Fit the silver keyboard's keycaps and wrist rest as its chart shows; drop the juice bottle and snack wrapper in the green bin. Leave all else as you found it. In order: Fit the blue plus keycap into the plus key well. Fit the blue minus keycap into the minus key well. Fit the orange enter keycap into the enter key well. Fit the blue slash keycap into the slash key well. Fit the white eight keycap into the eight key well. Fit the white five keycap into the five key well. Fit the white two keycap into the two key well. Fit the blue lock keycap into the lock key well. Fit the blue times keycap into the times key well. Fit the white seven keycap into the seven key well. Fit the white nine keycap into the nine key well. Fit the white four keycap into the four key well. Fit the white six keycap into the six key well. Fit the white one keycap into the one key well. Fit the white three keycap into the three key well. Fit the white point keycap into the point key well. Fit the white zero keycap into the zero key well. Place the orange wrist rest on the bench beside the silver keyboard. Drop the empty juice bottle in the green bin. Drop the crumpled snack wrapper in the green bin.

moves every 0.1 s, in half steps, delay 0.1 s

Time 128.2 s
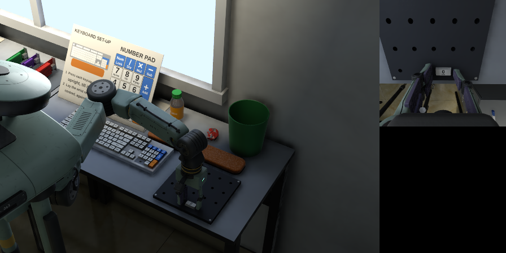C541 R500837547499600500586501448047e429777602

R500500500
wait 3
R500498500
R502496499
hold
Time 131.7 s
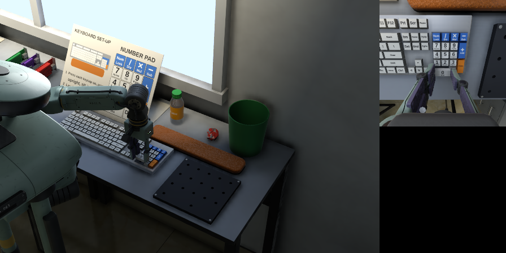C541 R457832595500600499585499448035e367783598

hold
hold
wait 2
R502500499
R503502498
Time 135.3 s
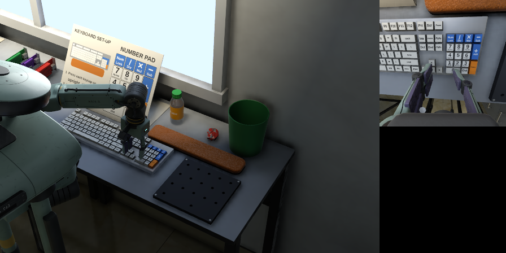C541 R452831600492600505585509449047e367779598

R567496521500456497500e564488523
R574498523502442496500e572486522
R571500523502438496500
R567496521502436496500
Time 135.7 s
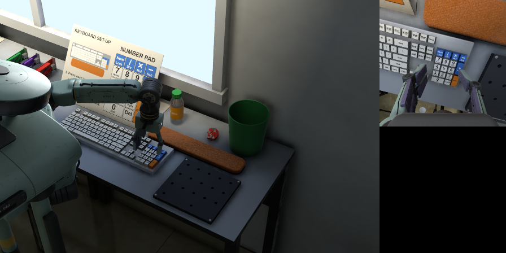C541 R465830603493600502596508475075e379776602

R561498520502436496500
R557500518503436493500
R559500517503434493500e546494506
R560500518502434496500e552488504
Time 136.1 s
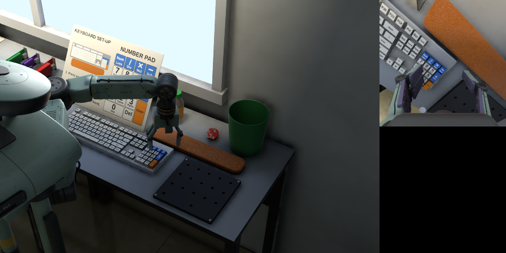C541 R479830608495600500597505522086e392776605

R563500519502436496500e554492503
R565502522501436494500e556498502
R569502524501438494500
R574512523502448496500
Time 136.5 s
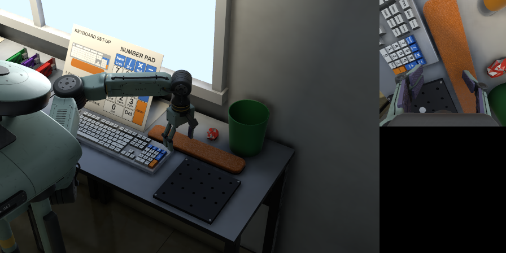C541 R490830611497600499580503560086e404774605

R571526520503462498500
R545534512503480498500
R518530504
R501518502
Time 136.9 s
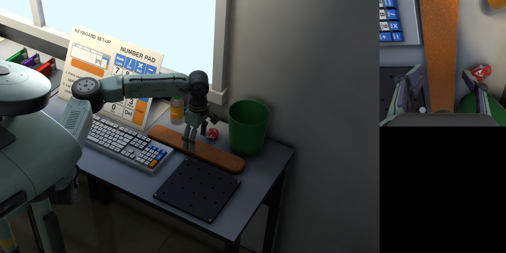C541 R506834616499600500553501585086e417777605

R500506500
hold
hold
hold
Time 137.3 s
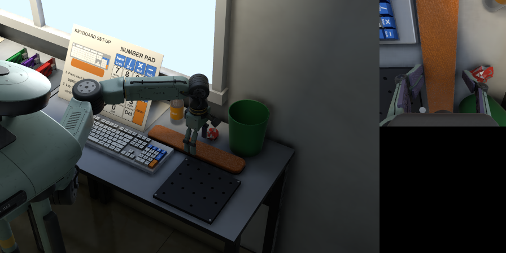C541 R506837616500600500553500585086e417778605

R490506497500498500500
R485512493
R489518495e491502501
R498520497
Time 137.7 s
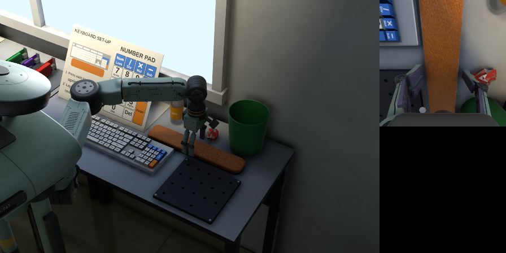C541 R504838615500600500553500585086e415779605

R500516500
R500512500
hold
R500502500
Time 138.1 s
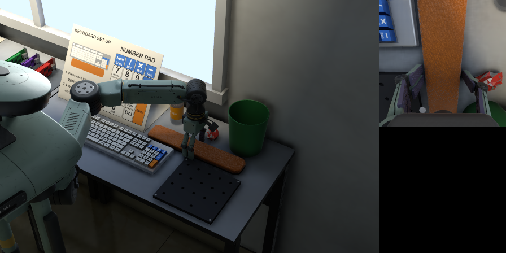C541 R504841615500600500553500585086e415780605

hold
hold
R500500500500500500481
hold
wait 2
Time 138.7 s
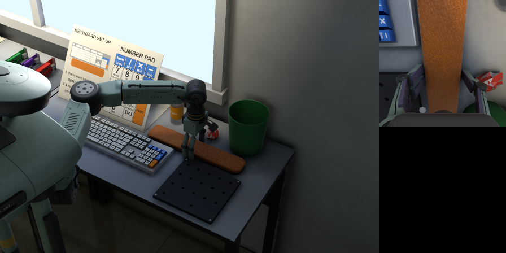C541 R504842615500600500553500585080e415780605

hold
hold
R498494501
R498482501
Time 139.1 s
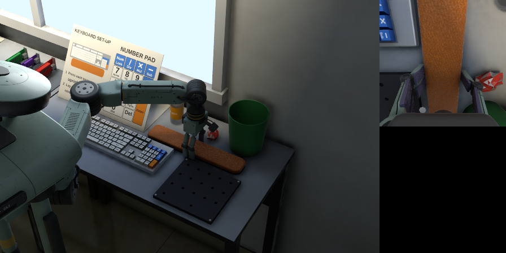C541 R504841615500600500553500585075e415780605

R495464494500500500490
R486448478
R470450455e470470500
R452470431e453474500
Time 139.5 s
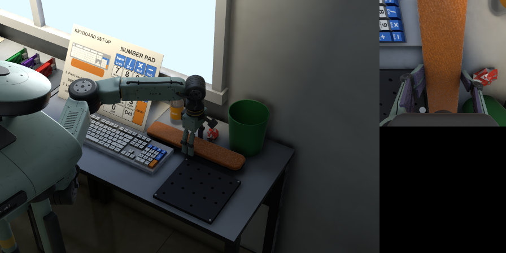C541 R504836614500600500553500585074e413777605

R433490425e436486500
R415500438e417498498
R403500462e406502494
R394500483e399504487
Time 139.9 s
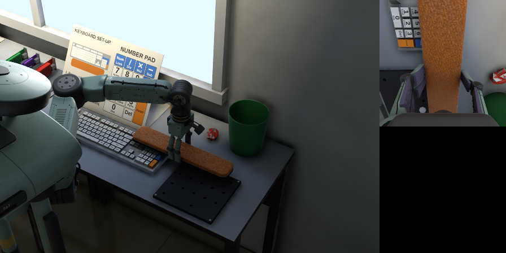C541 R490831599500600501553499585074e399774605

R393502499e396502479
R391502503
R389500504498498501500
R390498505
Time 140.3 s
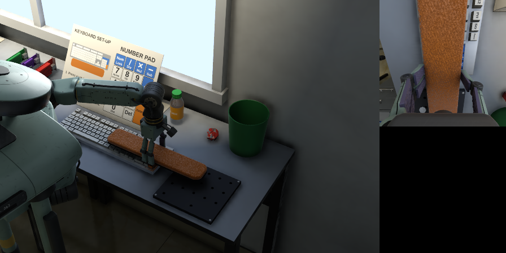C541 R467831598500600501553499585074e376774601

R391498507
R389498507e395504437
R391498507
R391498507
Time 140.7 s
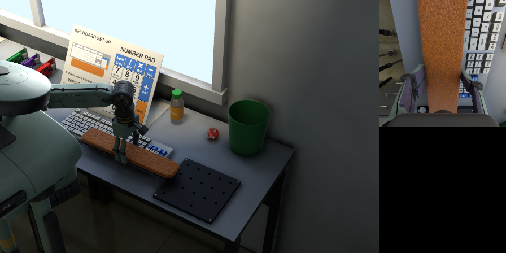C541 R446831598501600500552499585074e353777590

R392504504
R394514503
R411526503e440522427
R445540503e463518453
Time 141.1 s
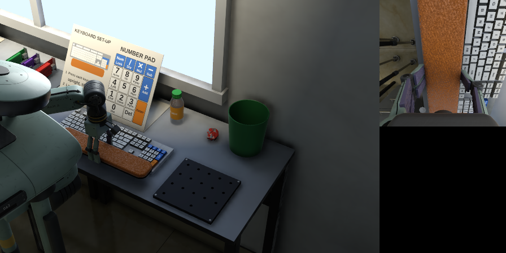C541 R421832600501600500552499585074e335781573

R474544502
R491536501
R497520500
hold
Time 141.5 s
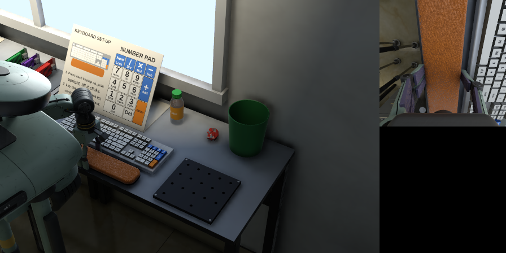C541 R413841600500600500552500585074e329785566

hold
R500500500
hold
hold
R500502500500500500514
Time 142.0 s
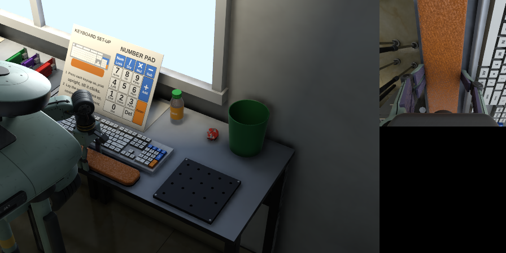C541 R413841600500600500552500585074e329785566

R500502500500500500511
hold
hold
R500494500505500496500
